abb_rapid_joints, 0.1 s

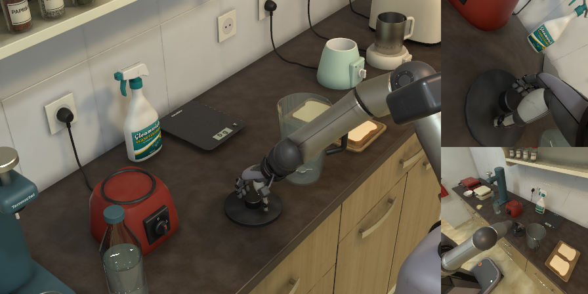R joints 130 28 21 100 -106 -26 83, 578 -174 905, 0 0 -100, 100 -6 0, 65, tips 13 0 105, 18 78 105, 3 78 105, -10 79 102. Torso joints 755. Camera -118 689 1853, 55 -60 -58, -76 -65 -4
MoveAbsJ [130.3,28.5,21.3,99.7,-105.8,-25.9,82.5], vmax, fine, tool0;
g_MoveTo 65.4;
Set_thumb [12.6,0.4,104.9];
Set_index [17.7,78.4,105.3];
Set_middle [3.4,78.3,105.2];
Set_ring [-10.3,79.5,102.2];
Set_torso [755.0];

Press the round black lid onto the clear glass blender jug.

MoveAbsJ [130.2,28.5,21.4,99.7,-106.0,-25.9,82.8], vmax, fine, tool0;
g_MoveTo 62.8;
Set_thumb [12.5,2.2,104.8];
Set_index [17.7,74.5,105.3];
Set_middle [3.4,74.5,105.2];
Set_ring [-10.3,75.5,102.2];
